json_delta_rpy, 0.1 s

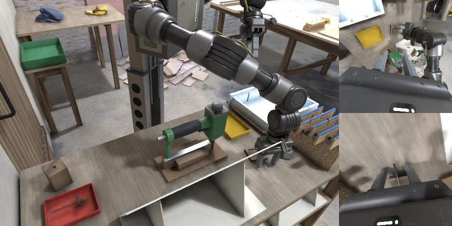R 629 -306 20, 0 0 -100, -76 -65 0, 50. L 459 -110 325, 30 -50 -81, 41 -70 58, 40. Base. Camera 597 -971 687, -39 68 -61, 87 50 1

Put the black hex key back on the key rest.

{"right": {"position": {"x": -0.2, "y": 0.3, "z": 3.5}}}
